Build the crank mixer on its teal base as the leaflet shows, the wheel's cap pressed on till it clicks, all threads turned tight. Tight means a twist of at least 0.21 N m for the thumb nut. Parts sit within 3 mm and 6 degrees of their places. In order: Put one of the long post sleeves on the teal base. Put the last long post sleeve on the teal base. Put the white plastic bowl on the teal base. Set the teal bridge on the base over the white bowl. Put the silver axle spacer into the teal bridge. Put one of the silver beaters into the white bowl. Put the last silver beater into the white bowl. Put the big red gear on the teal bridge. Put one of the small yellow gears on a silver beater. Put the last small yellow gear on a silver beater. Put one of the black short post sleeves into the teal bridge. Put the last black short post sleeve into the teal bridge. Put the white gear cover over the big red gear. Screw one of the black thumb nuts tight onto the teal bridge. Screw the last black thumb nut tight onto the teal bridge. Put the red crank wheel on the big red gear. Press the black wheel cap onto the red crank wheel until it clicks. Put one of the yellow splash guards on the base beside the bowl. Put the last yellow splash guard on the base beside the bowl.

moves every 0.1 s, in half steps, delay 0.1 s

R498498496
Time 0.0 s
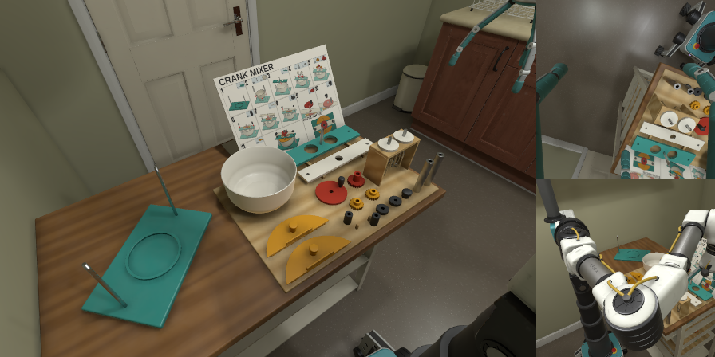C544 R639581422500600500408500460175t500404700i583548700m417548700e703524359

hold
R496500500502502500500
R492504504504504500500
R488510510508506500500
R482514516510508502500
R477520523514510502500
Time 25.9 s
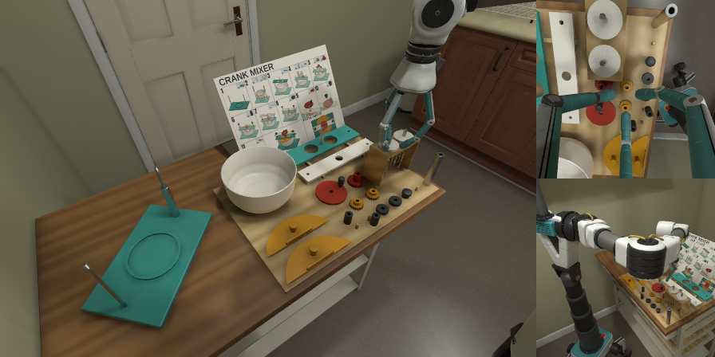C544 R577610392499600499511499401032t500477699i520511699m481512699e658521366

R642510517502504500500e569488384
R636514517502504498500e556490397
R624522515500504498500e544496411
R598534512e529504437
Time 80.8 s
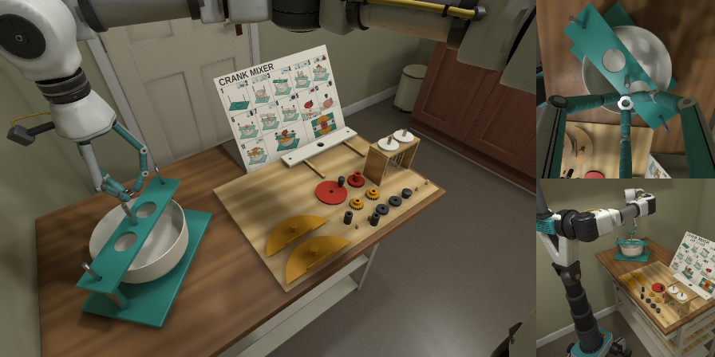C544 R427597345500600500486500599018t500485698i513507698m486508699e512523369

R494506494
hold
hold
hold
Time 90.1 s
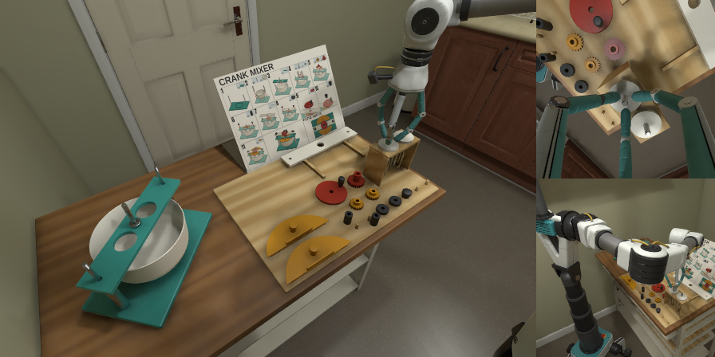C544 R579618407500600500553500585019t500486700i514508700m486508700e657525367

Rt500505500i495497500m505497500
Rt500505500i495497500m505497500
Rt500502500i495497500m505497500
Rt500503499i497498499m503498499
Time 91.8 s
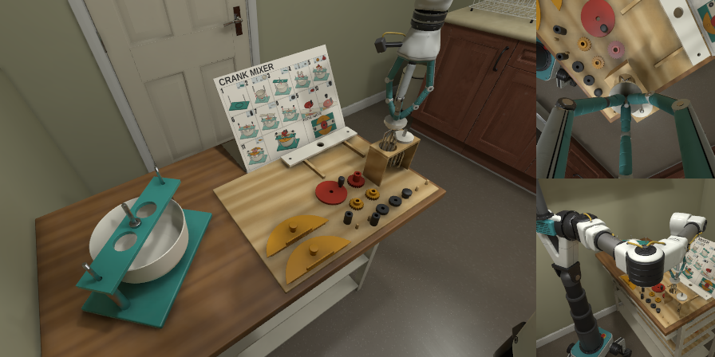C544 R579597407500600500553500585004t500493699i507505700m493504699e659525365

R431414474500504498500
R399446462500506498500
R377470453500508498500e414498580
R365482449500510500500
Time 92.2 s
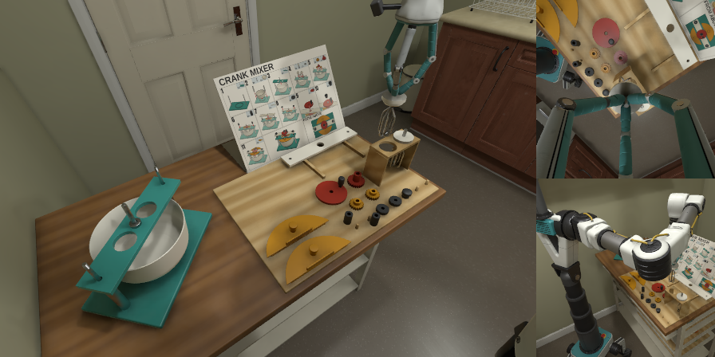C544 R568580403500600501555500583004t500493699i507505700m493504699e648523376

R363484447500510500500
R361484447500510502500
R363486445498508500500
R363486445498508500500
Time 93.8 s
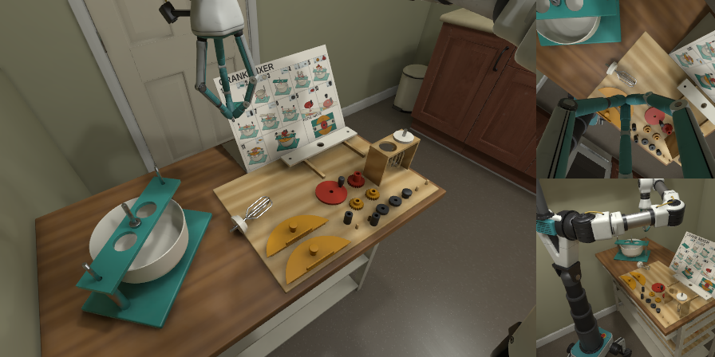C544 R480572372501600500571500570000t500494700i506503700m494503700e561520398

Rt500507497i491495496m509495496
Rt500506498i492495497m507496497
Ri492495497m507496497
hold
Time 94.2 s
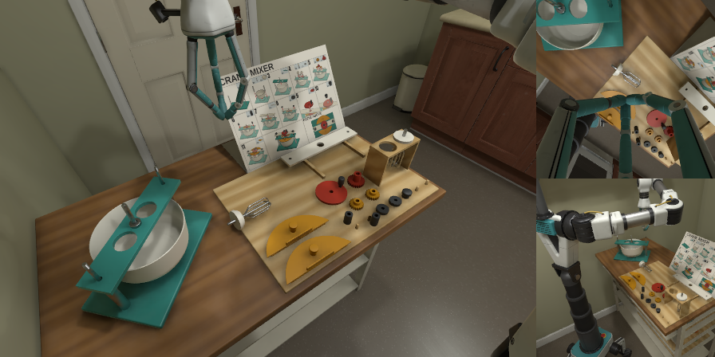C544 R478572372500600500571500570000t500495700i505503700m495503700e560520398

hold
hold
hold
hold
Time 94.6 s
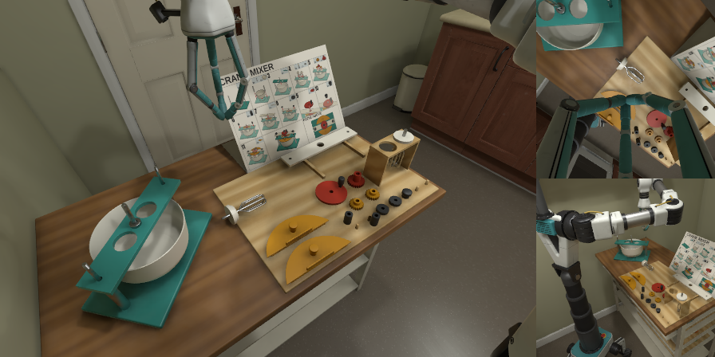C544 R478572372500600500571500570000t500495700i505503700m495503700e560520398

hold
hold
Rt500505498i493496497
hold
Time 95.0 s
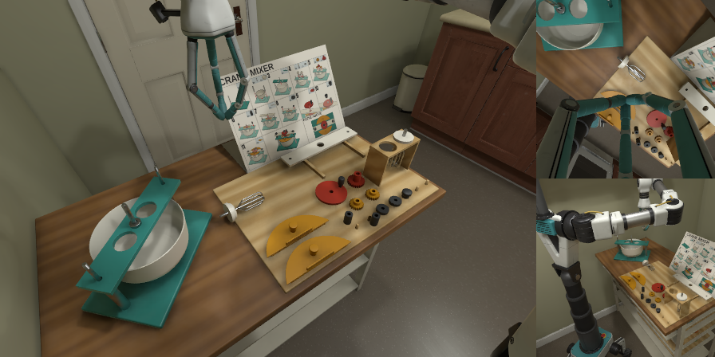C544 R478572372500600500571500570000t500495700i505503700m495503700e560520398

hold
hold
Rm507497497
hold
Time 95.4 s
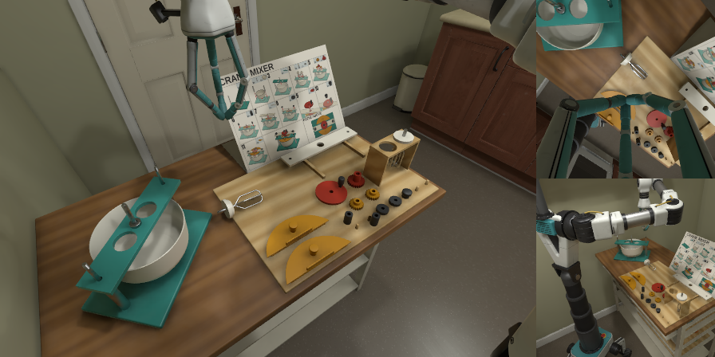C544 R478572372500600500571500570000t500495700i505503700m495503700e560520398

R492512496500504500500t500498499i499500498m501500499
R480532496500510500500t500480501i516509500m484509501
R464560497500518500500t500469501i531518500m470518501
R448584497500524500500t500464500i533519500m468518500
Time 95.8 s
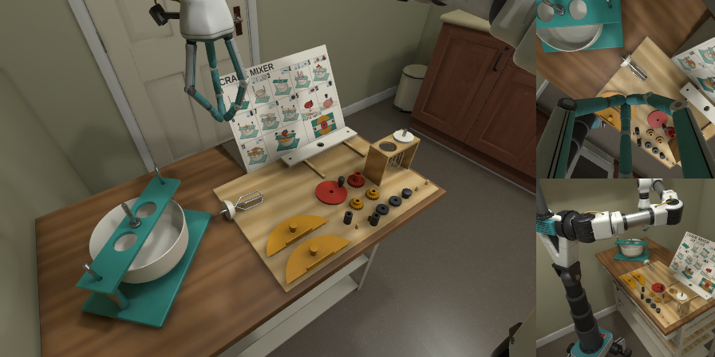C544 R477574372500600500573500569005t500490699i507505699m492505700e559521398

R444604497500526500500i521512499
R448616497502526500500t500490499i508504499m492504499
R458622497502522500500
R472626497502516502500
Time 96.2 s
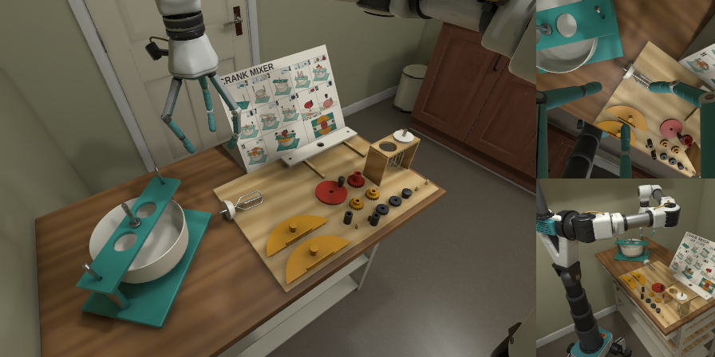C544 R468590372501600500582500558078t500455699i539523700m461522700e553527396

R484628498
R492630498500504502500
R498628498
R500628496
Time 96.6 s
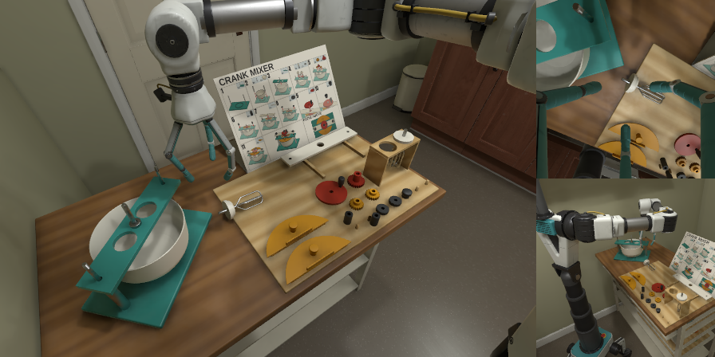C544 R464614372501600500586500552078t500455699i539523700m461522700e550538394

R502610498
R502588498e502532494
R502554498
R502526496
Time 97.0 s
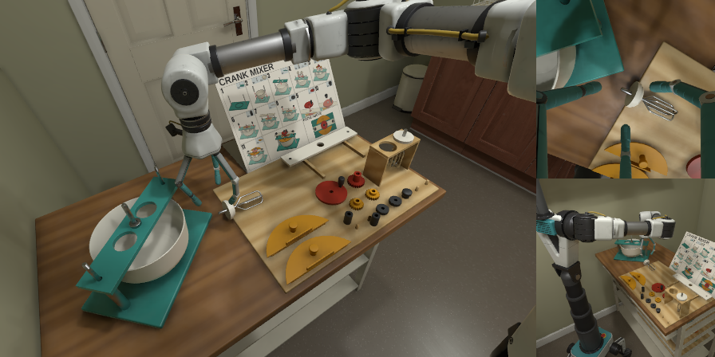C544 R464631372501600500586500552078t500455699i539523700m461522700e549544393

hold
hold
hold
hold
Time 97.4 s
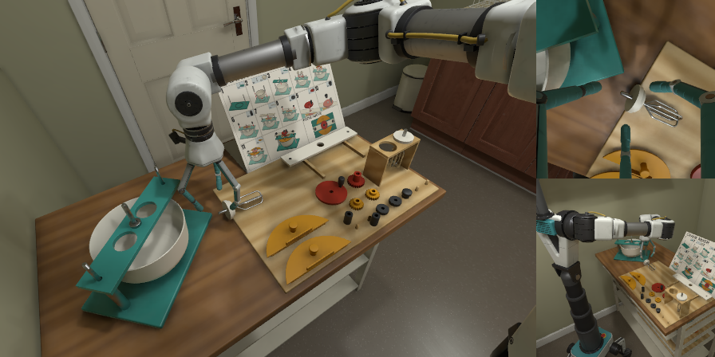C544 R464635372500600500586500552078t500455699i539523700m461522700e549545392

hold
R504498496
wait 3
R502512496
R502526496500498500500
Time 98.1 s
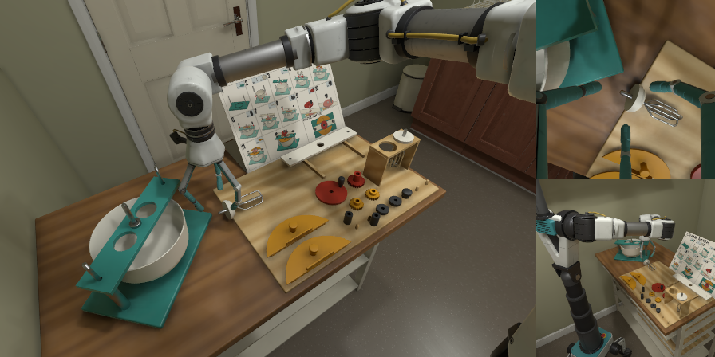C544 R464635372500600500586500552078t500455699i539523700m461522700e549545393

R502540496500496500500
R502542496
R502538496
R502530496
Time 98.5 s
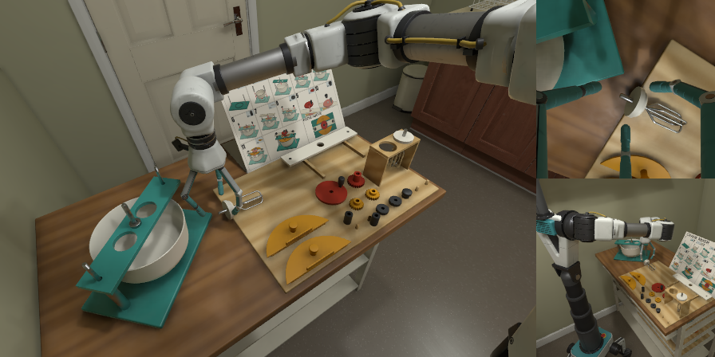C544 R464640372500600500585500553078t500455699i539523700m461522700e549547392

R502518496502498502500
hold
hold
R502498498500500500500
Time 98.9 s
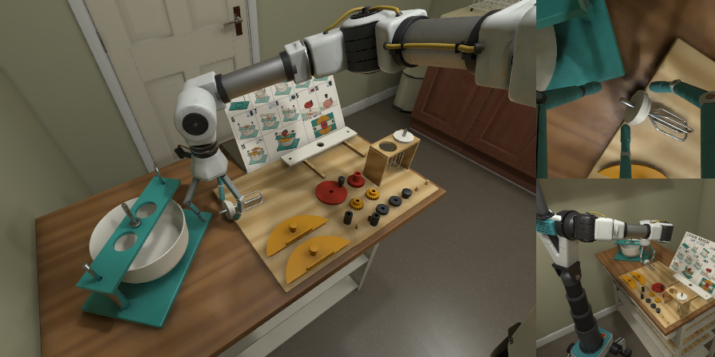C544 R465645371500600500584500554078t500455699i539523700m461522700e549549391

hold
hold
R500496498t500506500i495497500m505497500
Rt500511500i490494500m510494500
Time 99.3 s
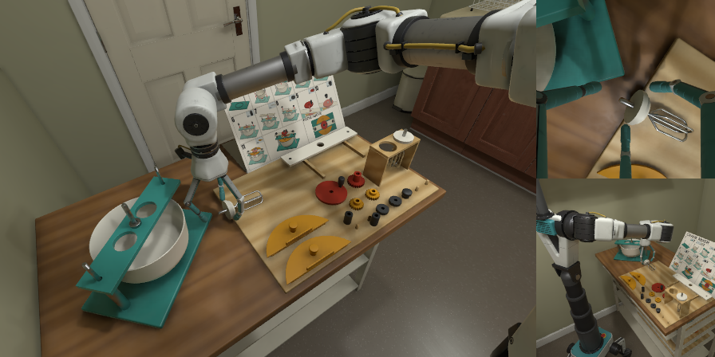C544 R465645372500600500584500554078t500455699i539523700m461522700e549549391

Rt500512500i490494500m511494500
Rt500512500i490494500m511494500
Rt500512500i500501500m500500499
Rt500512500i500501500m500501499
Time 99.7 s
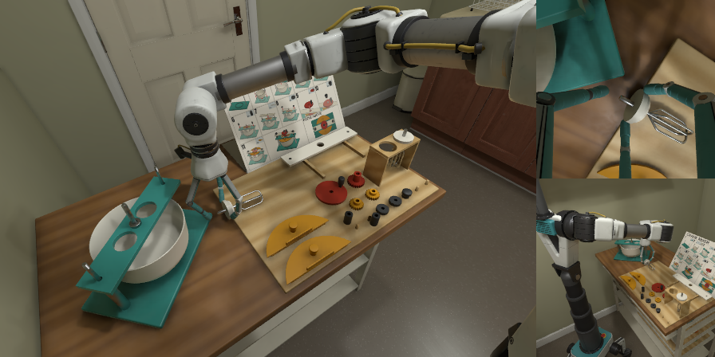C544 R465645372500600500584500554056t500468700i532517700m469517700e549549391

Rt500512500
Ri498499499m501500500
Rt500501499i492496498m508496499
Rt500504497i485492497m515492497
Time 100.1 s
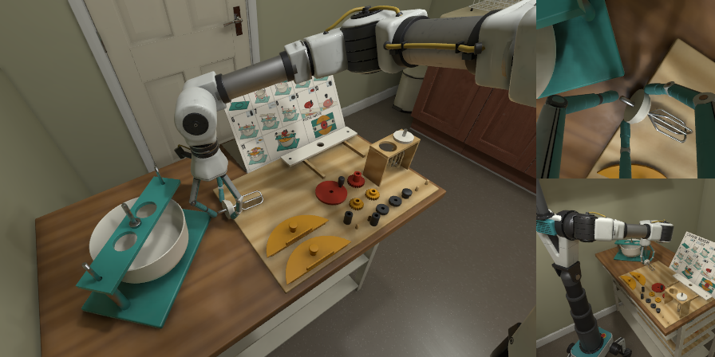C544 R465645372500600500584500554048t500483700i532518700m468518699e549549391

Rt500510495i478488494m522488494
Ri478489494m522489494
Rm522491494
Ri478491494
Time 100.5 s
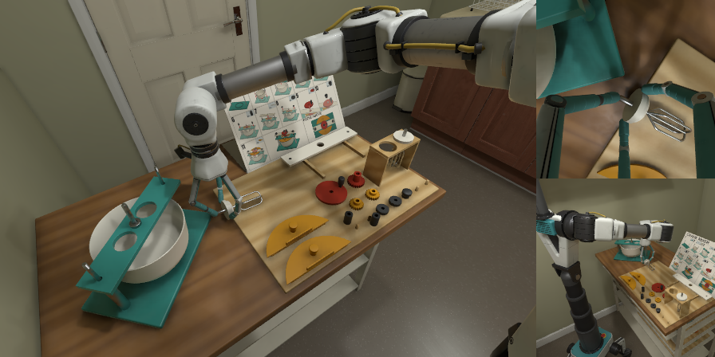C544 R465645372500600500584500554042t500484697i530515699m470514699e549549391

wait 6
R502474496
R502446496t500508497i477492494m522492494
R500408496
R500382496
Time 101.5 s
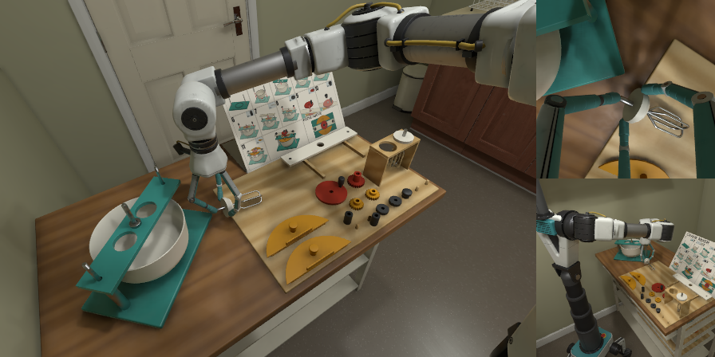C544 R465640372500600500584500554042t500485697i530515699m470514699e549548392

R502366496
R502360496
R502360498
R502364496t500507498i477492494m523492494
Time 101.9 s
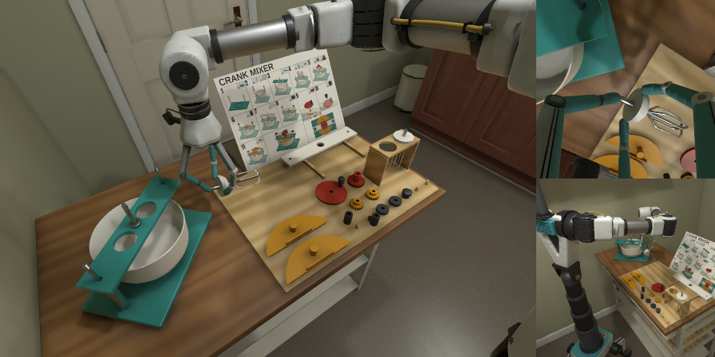C544 R465616372499600500584500554042t500485697i530515699m470514699e551538394

R502382496500498498500
R508408496500492498500
R516442498500482498500
R524470499502474498500
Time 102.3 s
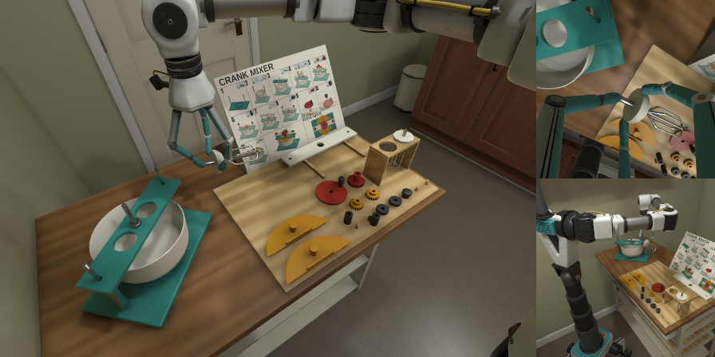C544 R465600371500600500583500556042t500485697i530515699m470514699e551532395

R532490501502464498500
R536500501502458500500t500506499i476493494m524493494
R538504501500454500500
R540504501500454498500
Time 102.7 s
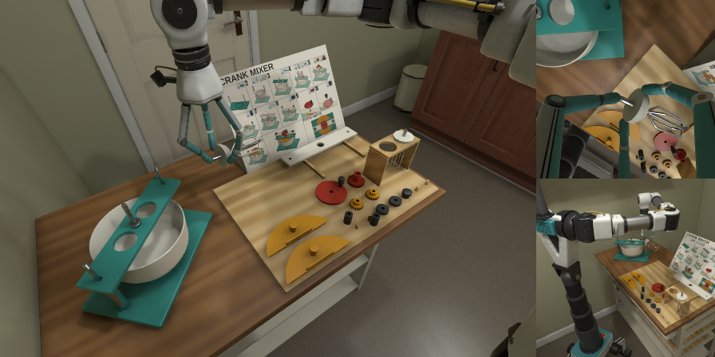C544 R470599372500600501570499571042t500485697i530515699m470515699e554531396

R540502499500454498500e536492511
R540504499502454498500e538492511
R538516499502456500500
R536534499502460498500
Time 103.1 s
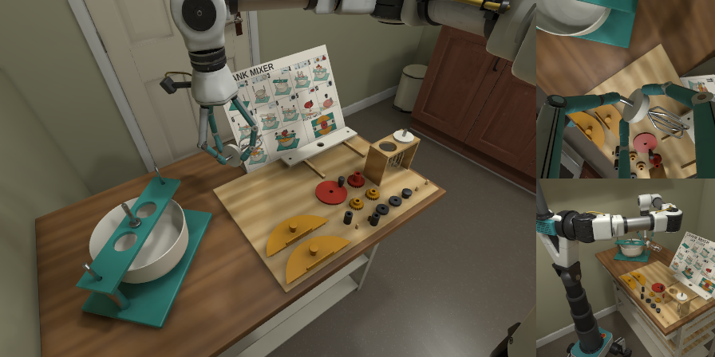C544 R477600372500600502546498589042t500485697i530515699m470515699e562530398

R528566499500468498500m524494494
R520592500500476498500
R512616498
R506628498i475494494m524493494
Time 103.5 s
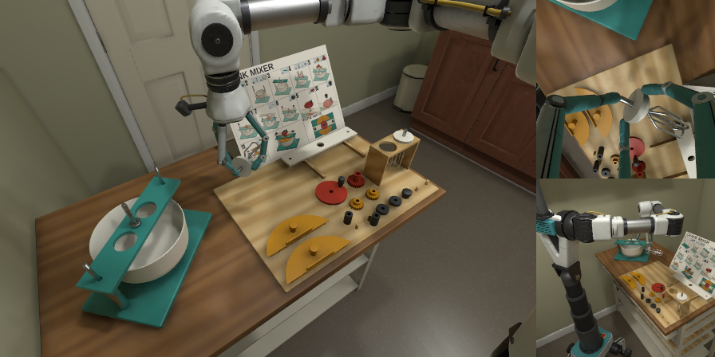C544 R481614373501600502531498595042t500485697i530515699m470515699e565535399

R502632498
R500628498
R502608496
R502584496
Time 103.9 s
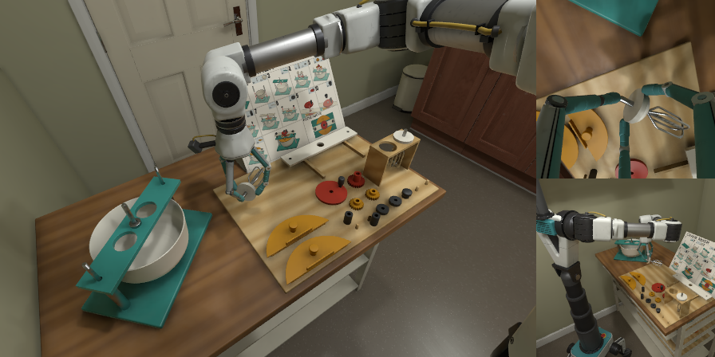C544 R481634373502600501530498595042t500485697i530515699m470515699e564542398

R502554496t500505499
R502534496
hold
Rt500505498
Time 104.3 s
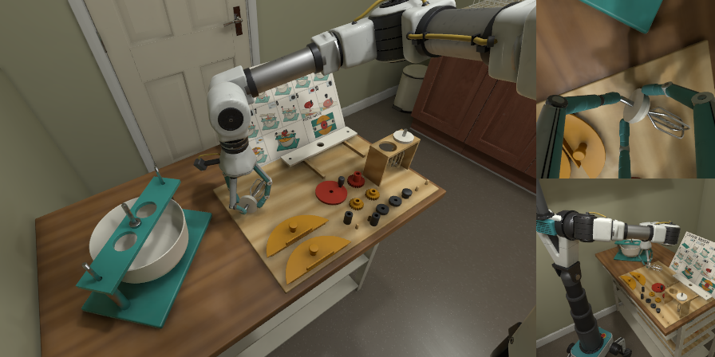C544 R481644373501600502531498595042t500485698i530515699m470515699e563547396

R502498498502500502500
Rm524494494
hold
hold
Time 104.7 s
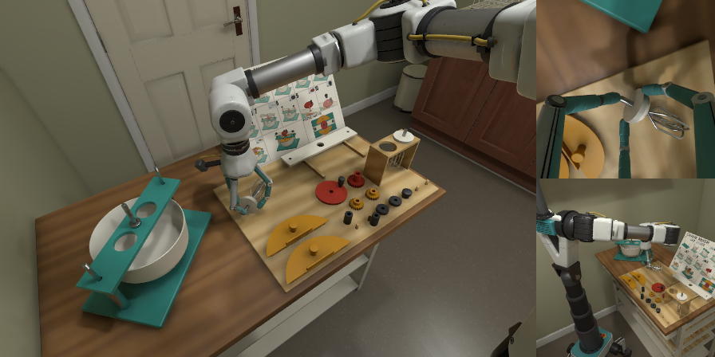C544 R482644373500600502531498595042t500485697i530515699m470515699e563547396

R500500498
R500506498t500504499
R500510498
R502496498
R502496498
hold
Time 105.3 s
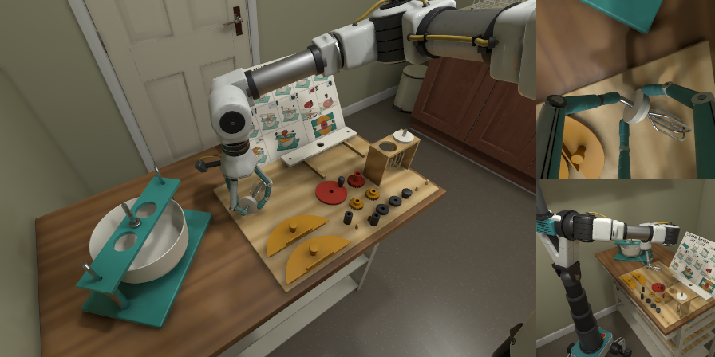C544 R481644373500600502531498595042t500485697i530515699m470515699e563547396

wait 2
Rm525494494
Rt500503499i479494495m521494495
Rt500501499i491498498m509498498
Rt500499500i500501500m499500500
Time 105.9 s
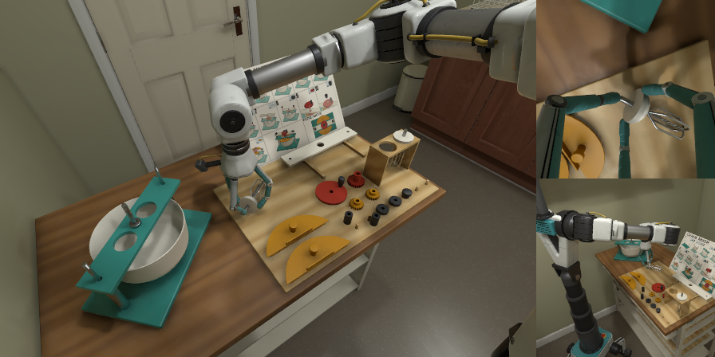C544 R481644373500600502531498595042t500485697i530515699m470515699e563547396

Rt500499500i501501500m499501500
Rt500498500i501501500m499501500
Rt500498500i501501500m499501500
Rt500495500i503502500m497503500
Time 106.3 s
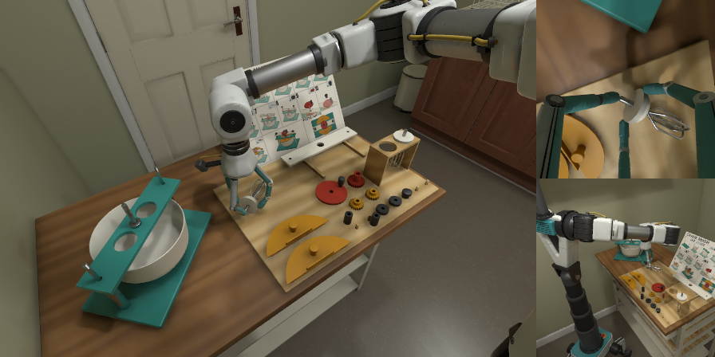C544 R482644373500600502531498595046t500483697i532516699m468516699e563547396

Rt500482501i509506500m491507500
Rt500476502i512509500m488509500
Rt500479502i509507501
Ri503503500m496503500
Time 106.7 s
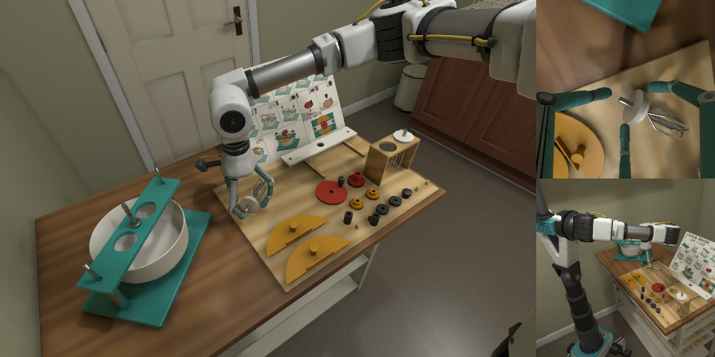C544 R482644373500600502531498595071t500466698i540522699m460522699e563547396

Ri498499500m501500500
Ri496498500m503499501
Ri496498500m504498500
R500496498m504498500
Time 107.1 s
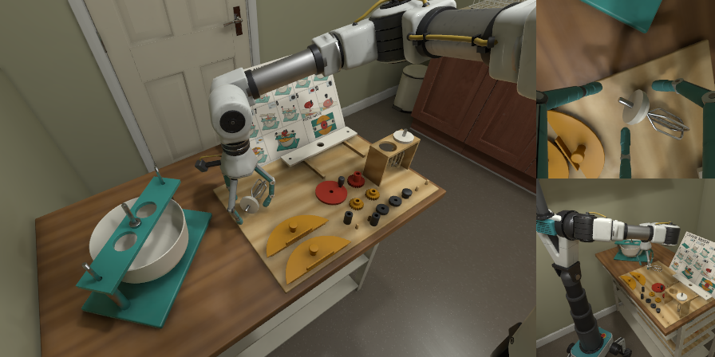C544 R482644373500600502531498595081t500455700i541524699m458524699e563547396

hold
R500494498
R500488496
R502482496
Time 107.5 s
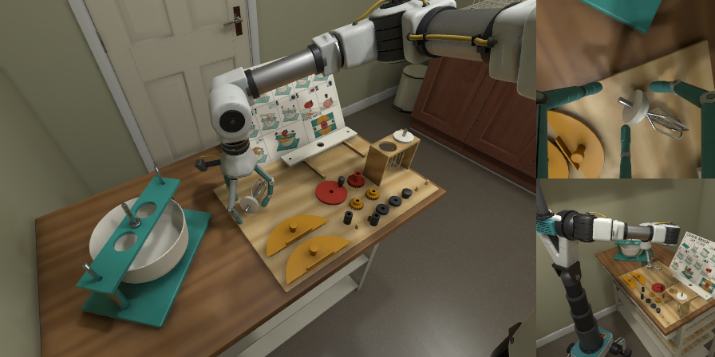C544 R481643373500600502531498595078t500455700i539523699m461523699e563547396

hold
R502490498
hold
hold
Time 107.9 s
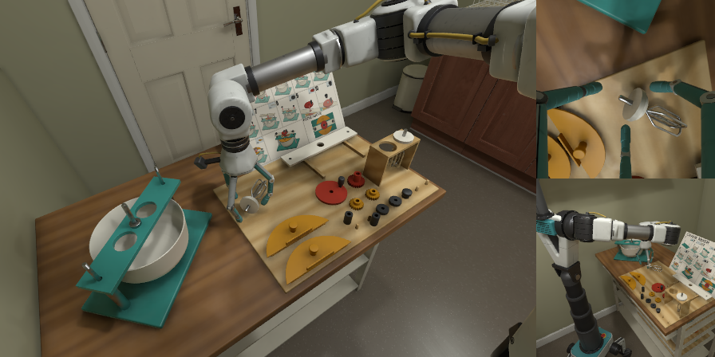C544 R481642373500600502531498595078t500455700i539523699m461523699e563546397

hold
R502470496
R502440496
R500400496
R500376496
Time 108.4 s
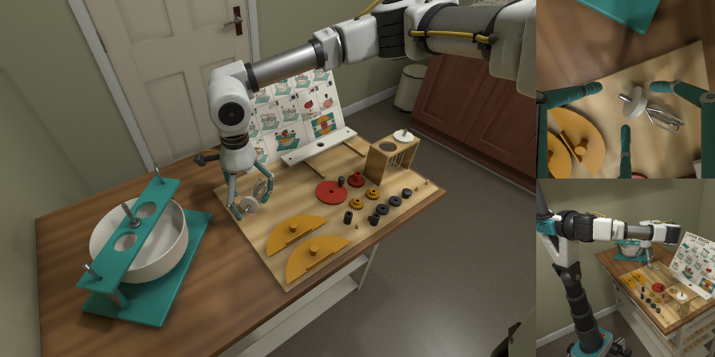C544 R482638373500600502531498595078t500455700i539523699m461523699e564545397

R500366496500498498500
R500374498t500503500i498499500m502499500
R500406494504494492500t500508500i493496500m507496500
R498440492510488488500t500512500i490494500m510494500
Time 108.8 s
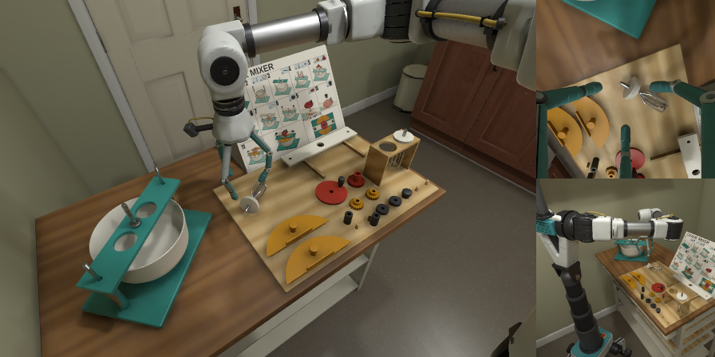C544 R481616373500600502530498595075t500457700i539522699m462522699e565536399

R496472486518482480500t500512500i490494500m510494500
R494490484523476475500t500512500i490494500m510494500
R492498482525472471500t500512500i490494500m510494500
R494502482527470469500t500512500i490494500m510494500
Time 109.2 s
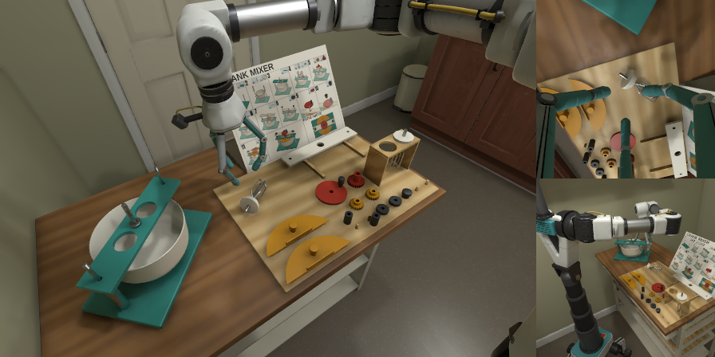C544 R481611372511599512519486597045t500473700i526515699m474515699e554534396

R494502482527470469500t500505500i490494500m510495500e411480464
R496504480527470469500t500504500i496498500m504498500e413462462
R496502482527472471500t500502500i496498500m504498500e415450458
R496502482527472471500t500506498i496498498m504497498e413442452
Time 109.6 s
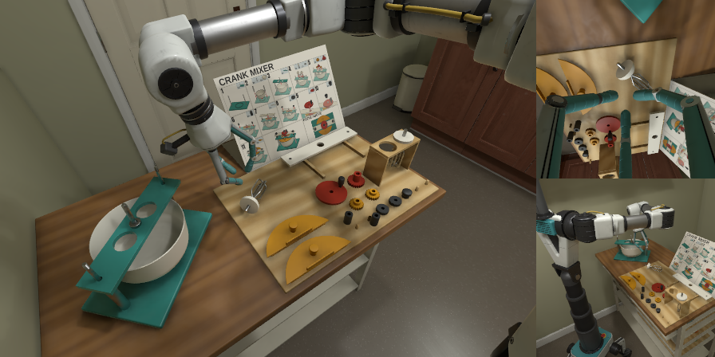C544 R481611371523593527500472596025t500481700i516509699m484509699e542531391

R496504482527470471500t500501500i498499500m501499500e413444444
R498506482527470469500e414446438
R496504484527470471500m499501501e414450430
R498504484527472471500e420460428
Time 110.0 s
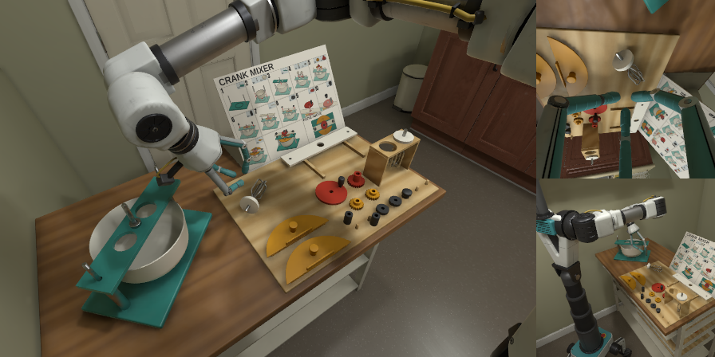C544 R481612369533581548476458587020t500484699i514508699m486508699e523520380

R498504484527472471500
R500504484527472469500
R500506484527470469500
R500508484527470469500
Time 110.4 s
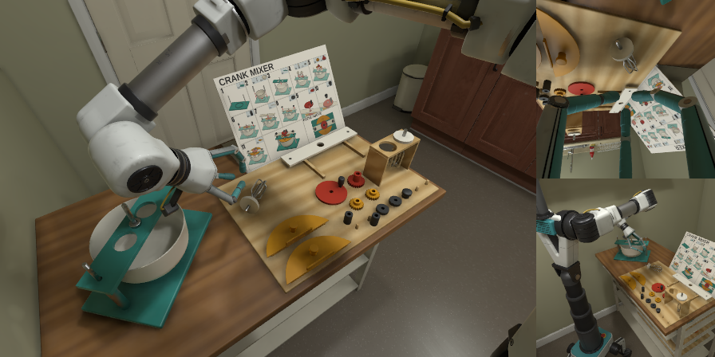C544 R480612368536566565454452575020t500483700i514508699m486508699e511518368

R500508482527470471500
R500508482527470471500
R502508484523474473500
R502514488521478477500
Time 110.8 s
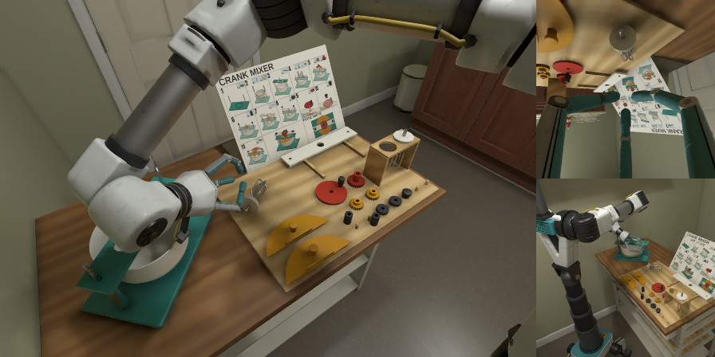C544 R480612367534551579436451560020t500483700i514508699m486508699e505521360

R502538492516484484500
R502566494
R502600496
R500618498
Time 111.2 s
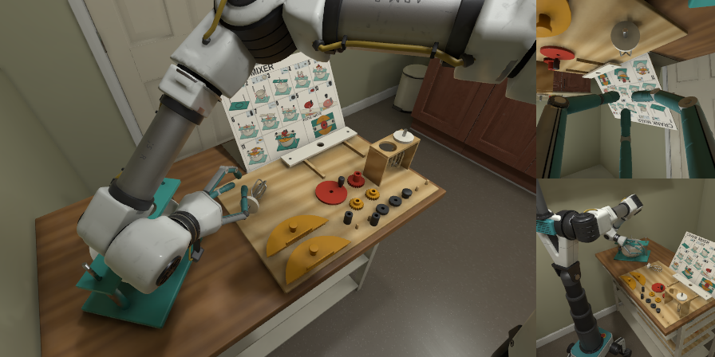C544 R480617366531539587425454548020t500483700i514508699m486508699e500527352

R502614498500498500500
R502590496
R502554496
hold
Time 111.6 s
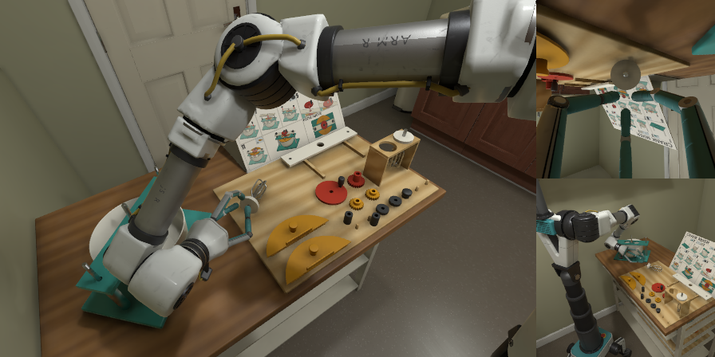C544 R480636366531538587425454547020t500483700i514508699m486508699e499541347

hold
hold
hold
R504510514
